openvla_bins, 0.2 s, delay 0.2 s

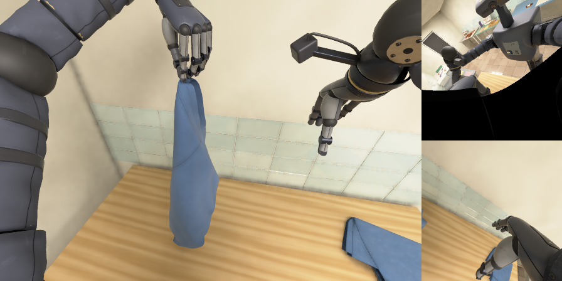R 231 -16 369, 0 81 58, 32 -55 77, 96, tips 15 -12 123, 21 106 124, 4 106 125, -13 107 122, -28 104 102. L -54 -140 357, 0 81 58, -63 -45 63, 0, tips 18 -36 123, 22 -50 126, 5 -45 125, -12 -47 122, -28 -49 109. Base. Head 19 36. Camera 1588, 0 -81 -58

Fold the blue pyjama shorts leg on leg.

128 128 128 128 128 128 255 128 128 128 128 128 128 128 128 128 128 128 128 128 128 128 128 128 128 128 128 128 0 128 128 128 128 128 128 128 128 128 128 128 128 128 128 128 128 128 128 128 128
